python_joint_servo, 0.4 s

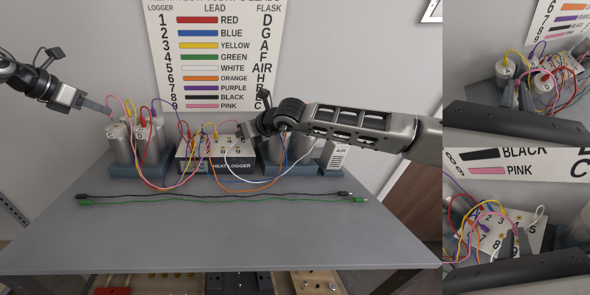R joints 93 39 -94 92 -119 41 39, 634 -93 938, 72 39 -57, 48 -88 0, 11. L joints 97 57 -79 71 -72 61 -25, 626 320 1029, 61 -46 -64, -60 -80 0, 11. Torso joints 298. Base. Head -3 31. Camera 130 -4 1193, 85 -4 -52, -4 -100 0
right.servo_j([1.631, 0.673, -1.633, 1.600, -2.076, 0.707, 0.689])
right.gripper.move(0.011)
left.servo_j([1.701, 0.999, -1.384, 1.238, -1.252, 1.067, -0.443])
left.gripper.move(0.011)
torso.move(0.298)
base.move(0.000, 0.000, 0.000)
head.move(-0.044, 0.550)

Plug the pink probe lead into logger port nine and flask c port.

right.servo_j([1.611, 0.678, -1.634, 1.606, -2.100, 0.696, 0.702])
right.gripper.move(0.000)
left.servo_j([1.693, 0.990, -1.386, 1.231, -1.254, 1.057, -0.445])
left.gripper.move(0.000)
head.move(-0.042, 0.551)
